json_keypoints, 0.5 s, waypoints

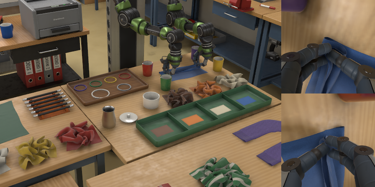R 552 43 32, -49 -11 -87, -86 -13 50, 0, tips 0 -5 145, 12 5 147, -12 6 145. L 503 259 31, -49 -11 -87, 81 32 -49, 0, tips 0 6 143, 12 -4 144, -12 -5 146. Base. Camera 2314 -736 1003, -81 29 -50, 32 95 1
{"right": {"points": [610.8, 56.0, 135.5, 560.6, 44.7, 26.7, 543.4, 42.1, 36.7], "thumb": [0.0, -5.4, 145.0], "index": [11.5, 5.0, 146.8], "middle": [-11.5, 6.2, 145.3]}, "left": {"points": [561.7, 271.5, 134.7, 511.4, 262.1, 25.7, 495.2, 255.8, 35.6], "thumb": [0.0, 6.2, 143.2], "index": [11.5, -3.5, 143.7], "middle": [-11.5, -5.5, 145.7]}, "base": [0.0, 0.0, 0.000]}

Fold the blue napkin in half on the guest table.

{"right": {"points": [590.9, 53.1, 169.5, 556.1, 44.8, 54.5, 537.8, 41.9, 62.0], "thumb": [0.0, 14.8, 133.7], "index": [11.5, -11.2, 138.7], "middle": [-11.5, -6.6, 139.4]}, "left": {"points": [543.1, 268.0, 168.6, 507.6, 261.7, 53.7, 490.3, 254.9, 61.2], "thumb": [0.0, -9.5, 134.5], "index": [11.5, 5.4, 139.0], "middle": [-11.5, 9.0, 139.0]}}
